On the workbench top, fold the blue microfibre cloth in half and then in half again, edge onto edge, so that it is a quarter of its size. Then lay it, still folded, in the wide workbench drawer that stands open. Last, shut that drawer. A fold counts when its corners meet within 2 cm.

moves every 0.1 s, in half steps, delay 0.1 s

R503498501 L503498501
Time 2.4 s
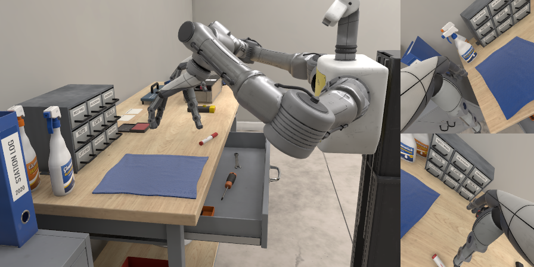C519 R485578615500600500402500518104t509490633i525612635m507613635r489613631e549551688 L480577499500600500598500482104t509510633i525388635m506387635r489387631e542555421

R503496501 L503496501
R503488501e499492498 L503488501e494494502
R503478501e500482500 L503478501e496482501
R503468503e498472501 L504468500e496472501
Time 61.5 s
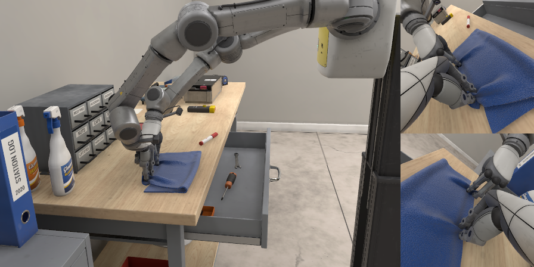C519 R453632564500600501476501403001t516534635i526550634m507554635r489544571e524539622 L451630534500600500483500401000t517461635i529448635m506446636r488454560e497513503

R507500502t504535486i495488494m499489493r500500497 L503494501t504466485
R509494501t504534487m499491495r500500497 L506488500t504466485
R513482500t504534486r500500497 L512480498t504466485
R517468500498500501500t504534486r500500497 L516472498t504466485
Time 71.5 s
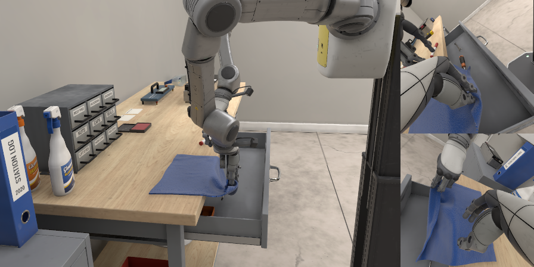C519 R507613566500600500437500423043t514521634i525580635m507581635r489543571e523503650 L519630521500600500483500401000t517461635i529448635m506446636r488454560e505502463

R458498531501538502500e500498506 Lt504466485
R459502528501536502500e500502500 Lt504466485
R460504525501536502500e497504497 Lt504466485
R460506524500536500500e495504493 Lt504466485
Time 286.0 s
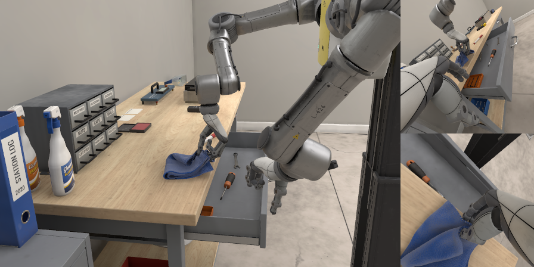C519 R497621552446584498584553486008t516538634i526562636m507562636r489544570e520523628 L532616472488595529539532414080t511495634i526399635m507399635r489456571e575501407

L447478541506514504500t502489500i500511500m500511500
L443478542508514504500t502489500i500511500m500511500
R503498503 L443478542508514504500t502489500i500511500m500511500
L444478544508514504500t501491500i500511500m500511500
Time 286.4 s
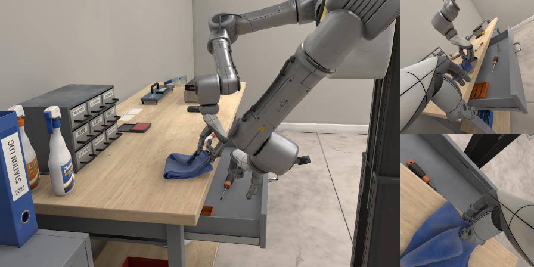C519 R497621552446584498584553486008t516538634i526562636m507562636r489544570e520523628 L520612480489593535530537412053t513482634i526413636m507413635r489456571e561500411

L444482544508514504500t501491500i500511500m500511500
L443484547507514502500t501492500i500511500m500511500
L443490549507514502500t501492500i500511500m500511500
L445494553507514502500t501491501i500511500m500511500e427516540
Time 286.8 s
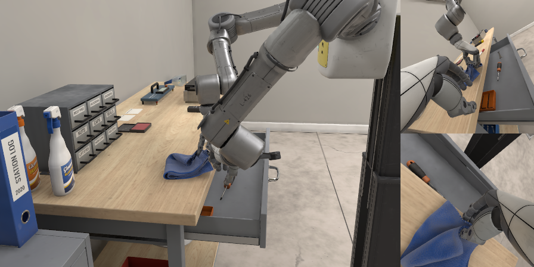C519 R497621552446584498584553486008t516538634i526562636m507562636r489544570e520523628 L508609490492591541520542412029t515472634i526427636m507426636r489456571e548502417

L447500554507514502500i500506500m500505500e424516548
L449502553507514502500t500497500i500504500m500504500e422516555
L450504555507514502500t500499499i500502499e422518559
L450506555507512502500t500499500i500501500e425518562
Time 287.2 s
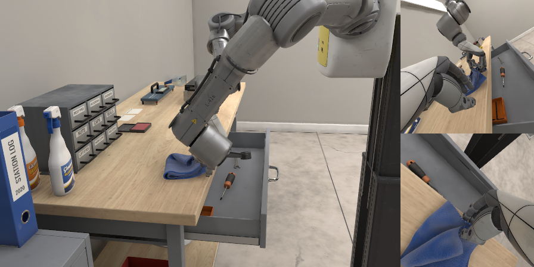C519 R497621552446584498584553486008t516538634i526562636m507562636r489544570e520523627 L495610503496588548509548413016t516466634i526434635m507434636r489456571e532505428

L450508555507512502500e427518568
L450508555507514502500t500499500e428520576
L450506555505514502500e433518578
L450506555505512502500e446530572
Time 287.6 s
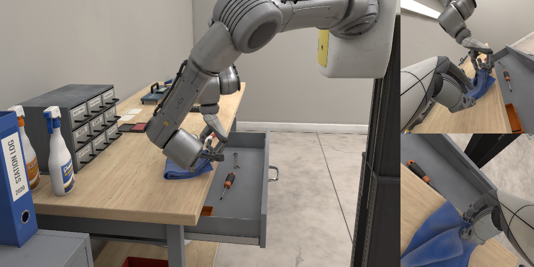C519 R497621552446584498584553486008t516538634i526562636m507562636r489544570e520523628 L485612513500585552501552415015t516465634i526434636m507434636r489456571e517508443

L452508554506512500500e455538568
L454510555506514500500e456538576
R504500500 L458514558505514502500e455544585
L464518563505514502500
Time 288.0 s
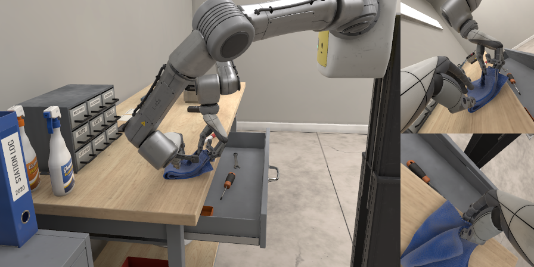C519 R497621552446584498584553486008t516538634i526562636m507562636r489544570e520523627 L475614524506583556492556418015t516465634i526434636m507434636r489456571e508515458

L473526565503512501500e468550587
L480530565500512500500e473552589
L486528561501512502500e483546581
L496526553501510502500e490546566
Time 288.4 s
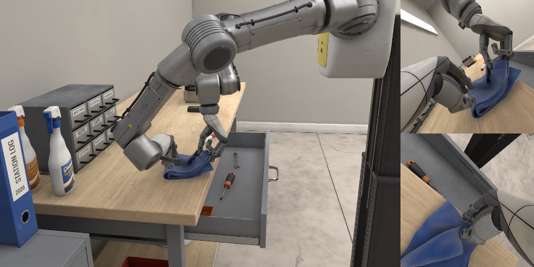C519 R497621553446584498584553486008t516538634i526562636m507562636r489544570e520523627 L470621537512582556484557420015t516465634i526434636m507434636r489456571e503524475

L498522546501510502500e498542556
L498520541498508501500e498540556
L506514538498504501500e495524551
L514508537
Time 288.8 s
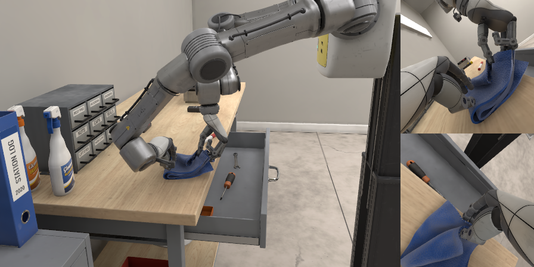C519 R497621552446584498584553486008t516538634i526562636m507562636r489544570e520523627 L470626547515582555480557421015t516465634i526434636m507434636r489456571e501530485

L518502538
L520498537
L521492535
L523488534
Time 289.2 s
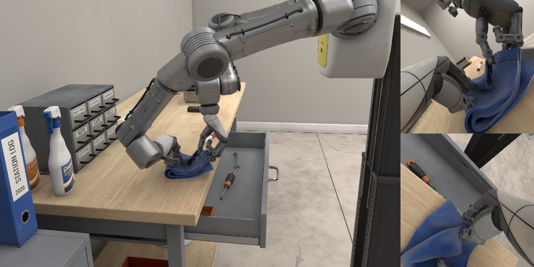C519 R497621552446584498584553486008t516538634i526562636m507562636r489544570e520523627 L473626554514582555480557421015t516465634i526434636m507434636r489456571e501529488

L523486532
L523484532
L523484532
L525486533
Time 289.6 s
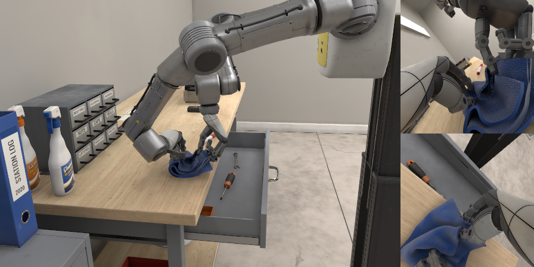C519 R497621552446584498584553486008t516538634i526562636m507562636r489544570e520523627 L477623560514582555480557420015t516465634i526434636m507434636r489456571e500525488

L525488533
L525488533
L525492533
L525498531
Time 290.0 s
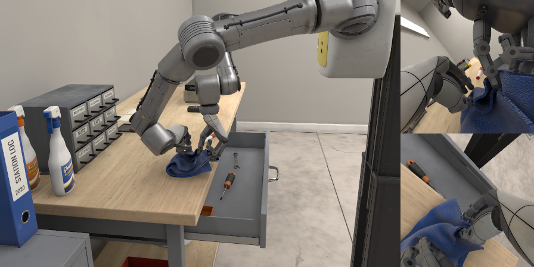C519 R497621552446584498584553486008t516538634i526562636m507562636r489544570e520523627 L482621567514582555479557420015t516465634i526434636m507434636r489456571e499523490

L522502530
L519504527
L517504522
L514502516
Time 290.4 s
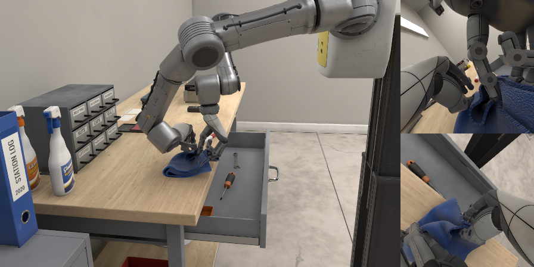C519 R497621552446584498584553486008t516538634i526562636m507562636r489544570e520523627 L485622573514582555480557420015t516465634i526434636m507434636r489456571e499524492

L510500509
hold
hold
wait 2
R507504502503502503500
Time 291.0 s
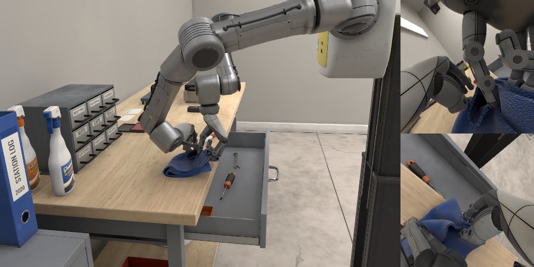C519 R497621552446584498584553486008t516538634i526562636m507562636r489544570e520523627 L486623574514582555480557421015t516465634i526434636m507434636r489456571e499524492

R513512500506502504500
R516518496507504506500 L503498501
R516520496507506508500
R518520497507504508500
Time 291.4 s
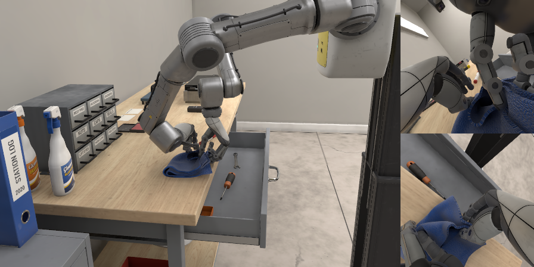C519 R499624552444583503581556486007t516538635i526562636m507562636r489544570e520525624 L486623574514582555480557421015t516465634i526434636m507434636r489456571e499524492

R517520500509504507500
R515516499507504506500
R510510498504504505500
R506504500
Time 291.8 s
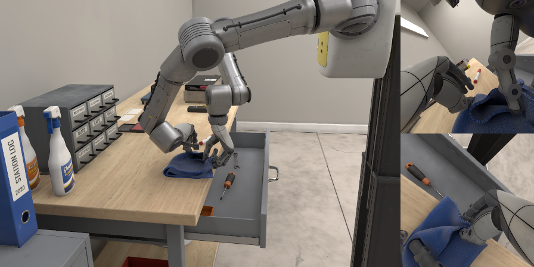C519 R502628552440579509578561487008t516538635i526562636m507562636r489544570e521528620 L486623574514582555480557421015t516465634i526434636m507434636r489456571e499524492

R504500500501500502500
hold
hold
hold
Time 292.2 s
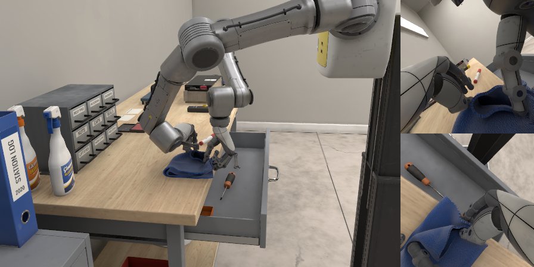C519 R502629552439579510578562487008t516538635i526562636m507562636r489544570e521528620 L486623574514582555480557421015t516465634i526434636m507434636r489456571e499524492

hold
Rt499497500i500504500m500504500
Rt498487500i500514500m500514500r500499501
Rt497481500i500520500m500519500
Ri500517500m500518500
hold
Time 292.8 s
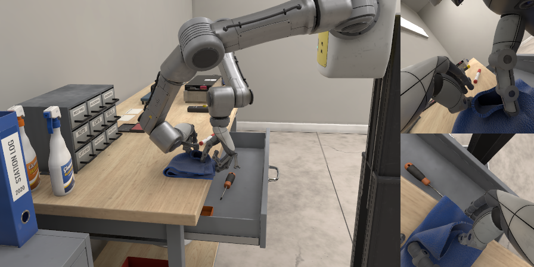C519 R502629552439579510578562487042t514522635i526580636m507579636r489543571e521528620 L486623574514582555480557421015t516465634i526434636m507434636r489456571e499524492

hold
hold
hold
hold
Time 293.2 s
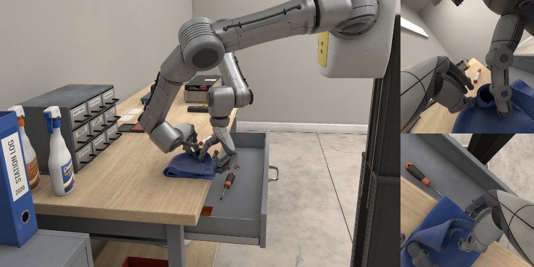C519 R502629552439579510578562487049t513518635i526584636m507584636r489543571e521528620 L486623574514582555480557421015t516465634i526434636m507434636r489456571e499524492

hold
hold
hold
R507498502
R511500500501500502500
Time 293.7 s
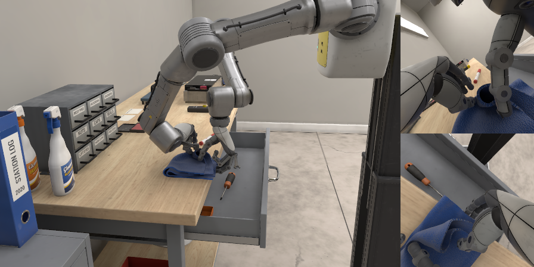C519 R502629552439579510578562487049t513518635i526584636m507584636r489543571e521528620 L486623574514582555480557421015t516465634i526434636m507434636r489456571e499524492

R517500500
R521500499501500504500
R526500497
R533500496500500506500
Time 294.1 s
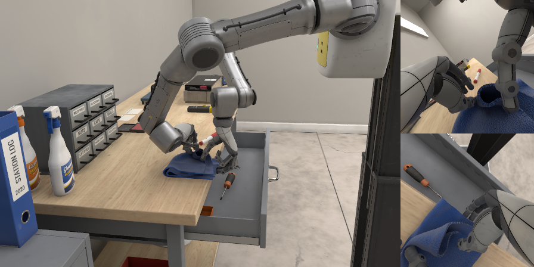C519 R506629551438577511576563487049t513518635i526584636m507584636r489543571e521529619 L486623574514582555480557421015t516465634i526434636m507434636r489456571e499524492

R543500495501500508500
R547498495500502506500
R542484499499506496500
R534468505497512486500
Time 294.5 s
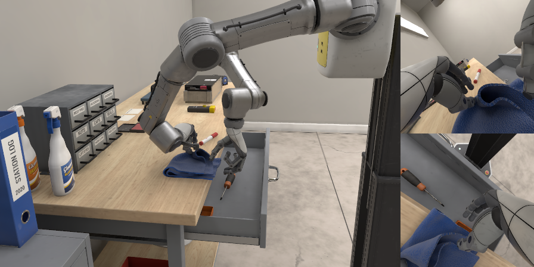C519 R513629550435575511574566486049t513518635i526584636m507584636r489543571e522530619 L486623574514582555480557421015t516465634i526434636m507434636r489456571e499524492

R531452510494518479500
R534446511493522475500
R531450514491524476500
R525458516490526478500
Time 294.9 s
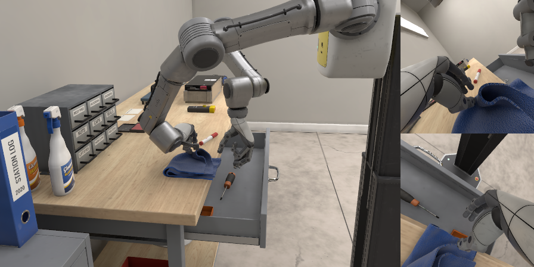C519 R521618552451586516581552471049t513518635i526584636m507584636r489543571e521526627 L486623574514582555480557421015t516465634i526434636m507434636r489456571e499524493

R517466517490526478500
R513470519488526479500
R511474519486528480500
R510476522486528480500
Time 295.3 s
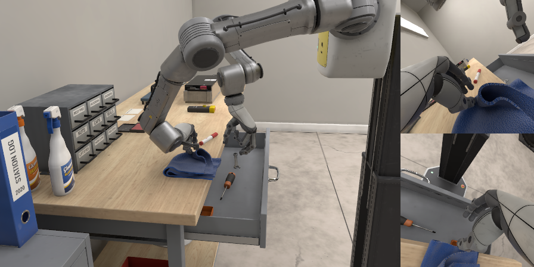C519 R525613555465592516580538454049t513518635i526584636m507584636r489543571e522525638 L486623574514582555480557421015t516465634i526434636m507434636r489456571e499524492

R510476522487526481500
R510476522487526481500
R512476521487526481500 L503498501
R512476521489526481500
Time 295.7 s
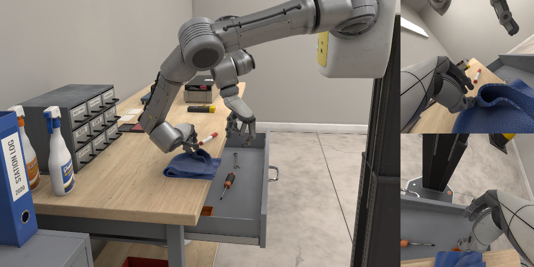C519 R527608559482598512574522436049t513518635i526584636m507584636r489543571e526526650 L486623574514582555480557421015t516465634i526434636m507434636r489456571e499524492

R509480518489522483500
R507486514491518486500
R505492509
R503496503499504498500
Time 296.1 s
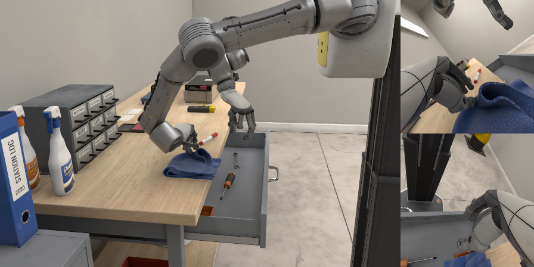C519 R529605562494600506565509424049t513518635i526584636m507584636r489543571e530527658 L486623574514582555480557421015t516465634i526434636m507434636r489456571e499524492

hold
hold
hold
hold
